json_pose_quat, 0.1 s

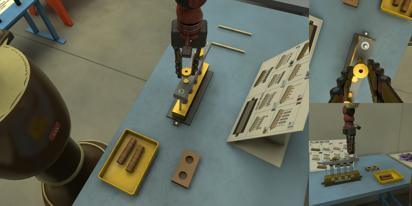R 569 284 1060, 1 1 -100, -98 -19 -1, 29. Camera 648 -200 1668, -20 48 -86, 96 28 -7
{"arm": {"position": [0.569, 0.284, 1.060], "rotation": [0.005, -0.771, 0.636, -0.001], "gripper": 0.029}}

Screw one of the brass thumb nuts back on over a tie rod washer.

{"arm": {"position": [0.567, 0.261, 1.059], "rotation": [0.004, -0.887, 0.461, 0.000], "gripper": 0.022}}
